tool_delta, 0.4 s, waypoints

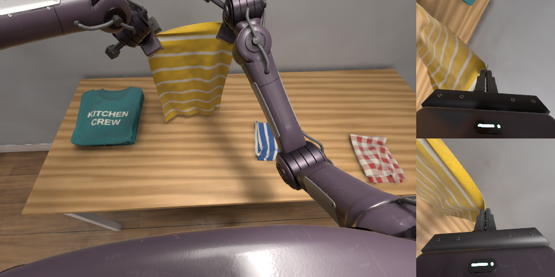R 60 312 606, -6 58 81, 42 -73 55, 2. L -176 338 590, -6 58 81, -49 -72 49, 3. Base. Head -6 57. Camera 1592, 0 84 54, 100 0 0

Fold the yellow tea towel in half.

R477449490505501498498 L528452491502504499502 B500500500
